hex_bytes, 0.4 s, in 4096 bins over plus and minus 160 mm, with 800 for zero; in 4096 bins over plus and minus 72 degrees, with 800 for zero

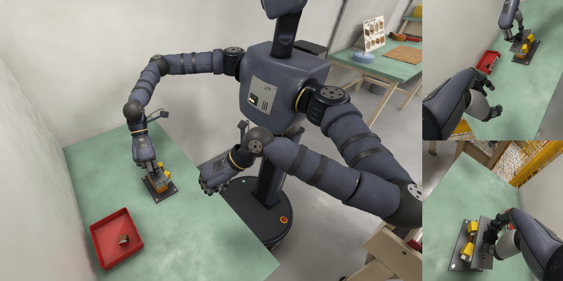R -229 618 527, 0 100 0, 34 1 -94, 25, tips 15 27 124, 24 69 125, 6 65 125, -10 42 57, -21 41 52. L 3 535 373, 0 100 -1, 100 0 5, 22, tips 15 -21 124, 16 -73 125, 7 -43 74, -10 -40 66, -22 -39 59. Base. Camera 737, -1 68 74, 100 1 0

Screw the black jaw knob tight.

80880080B7F07FEAD2E6C80C8337F47F97EB7F77FF7FC7F680580A7F3800800800800800800800800800C4D800800800800800800800800800800800800800800800800800800
